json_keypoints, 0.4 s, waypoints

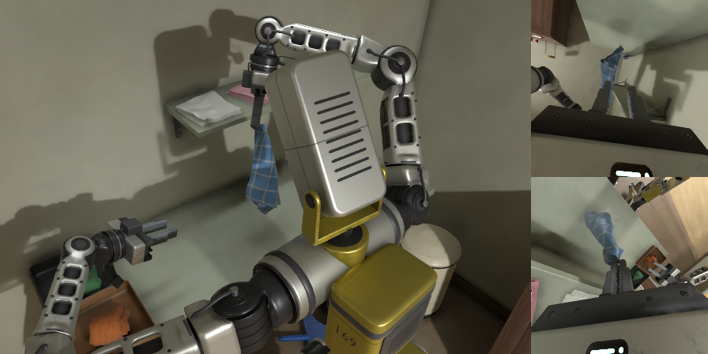R 408 -103 400, -10 29 -95, -77 59 26, 2. L 398 173 219, 9 -95 -31, 100 9 0, 30. Base. Camera -303 468 917, 61 -52 -60, -65 -76 0
{"right": {"points": [419.4, -137.8, 514.8, 416.2, -109.8, 397.6, 399.4, -96.9, 403.2]}, "left": {"points": [387.9, 286.9, 256.3, 423.0, 175.4, 219.3, 373.3, 170.9, 219.3]}, "base": [0.0, 0.0, 0.000]}

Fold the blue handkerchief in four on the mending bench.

{"right": {"points": [420.5, -140.0, 516.2, 419.8, -111.1, 399.0, 401.4, -95.1, 405.8]}, "left": {"points": [387.5, 286.8, 257.8, 422.8, 175.9, 219.7, 373.2, 171.3, 219.6]}}
